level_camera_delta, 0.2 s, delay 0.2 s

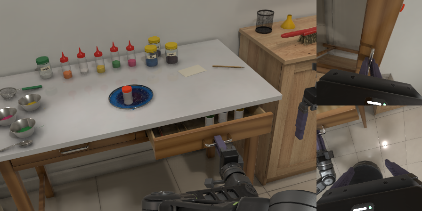R 432 637 783, 0 100 0, 96 0 27, 110. L 160 764 906, -13 0 99, 0 -100 0, 10. Camera 1453, -4 55 83, 100 7 0

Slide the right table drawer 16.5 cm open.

R500500500500500500500 L506500483500500500490
